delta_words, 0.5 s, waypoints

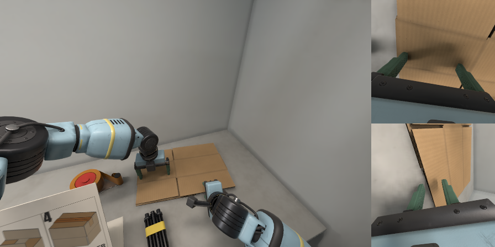R 82 535 317, -14 68 72, -12 -73 67, 39. L -137 543 400, 3 100 2, 99 -4 16, 110. Base. Head 0 34. Camera 1365, 0 56 83, 100 0 0

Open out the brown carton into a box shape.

R left 1 down 3 away 11 tipnear 10 tipright 2 open 1 L down 6 near 1 tipnear 1 open 1 B500500500 E500500
